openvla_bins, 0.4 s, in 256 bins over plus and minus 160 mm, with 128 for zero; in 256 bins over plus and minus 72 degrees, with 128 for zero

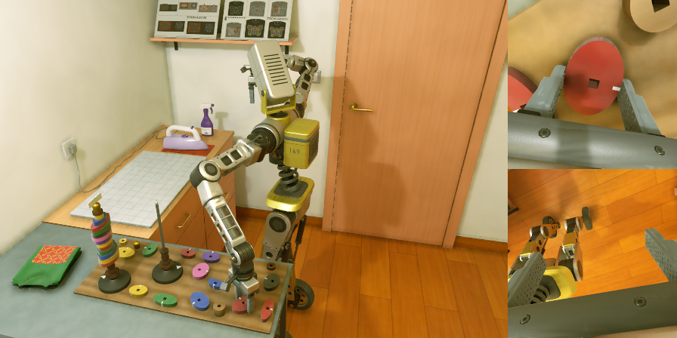R 17 -368 2042, 2 88 47, 41 -44 80, 110. L -32 450 1339, 2 88 47, -59 -37 72, 58. Base. Camera 1894, -2 -88 -47

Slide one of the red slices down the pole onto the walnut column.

128 128 128 128 128 128 255 113 73 108 128 151 140 111 128 128 128
